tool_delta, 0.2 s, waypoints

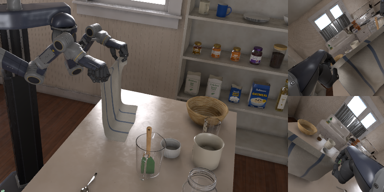R -134 629 1236, 29 94 -15, 91 -32 -24, 0, tips 17 37 106, 19 50 107, 6 45 62, -10 43 56, -22 42 51. L -56 642 1513, 43 86 -28, -77 51 39, 0, tips 14 -39 105, 20 -50 107, 7 -45 63, -10 -43 56, -22 -42 51. Camera 904, 4 48 88, 100 -7 0

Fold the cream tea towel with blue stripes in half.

R502463522510500499500t504524484i505479483m500500501r500500500l501500501 L505541515495506506500t507478486i505521482m500500500r500500500l501500500
